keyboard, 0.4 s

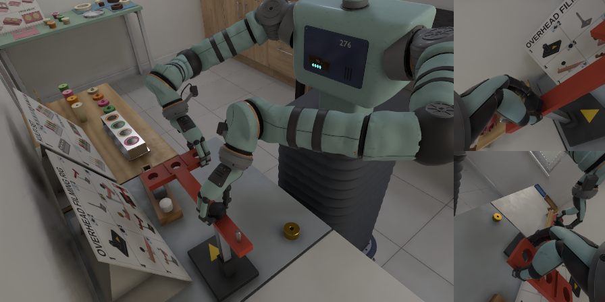R -123 531 620, 0 100 0, 55 0 -84, 51, tips 13 7 105, 20 71 105, 5 70 105. L -66 509 418, 0 100 0, 70 0 72, 29, tips 12 -18 104, 20 -60 106, 5 -59 105. Base. Camera 761, -6 64 76, 100 9 0

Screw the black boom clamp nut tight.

R> x15 L> d1 w2 e30 x15 index 0 4 -1 middle 0 4 -1
